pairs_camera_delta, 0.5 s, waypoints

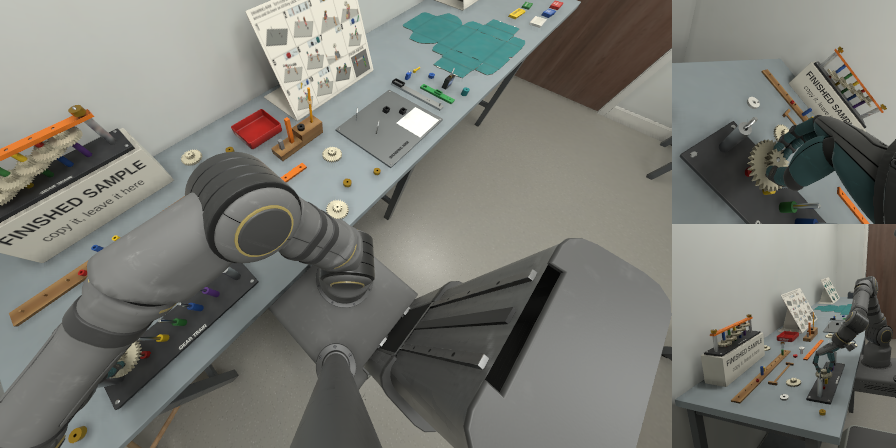R -394 238 397, -1 43 90, -76 -59 28, 19, tips 13 24 104, 20 55 105, 5 55 105. Base. Camera 551, 0 -44 -90

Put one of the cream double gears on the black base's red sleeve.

position x=+0 y=+21 z=+42 grip=-15 thumb thumb_x=+0 thumb_y=+10 thumb_z=-3 index index_x=-1 index_y=-5 index_z=-1 middle middle_x=+0 middle_y=-5 middle_z=-2 | base forward=+0 left=+0 turn_left=+0.0
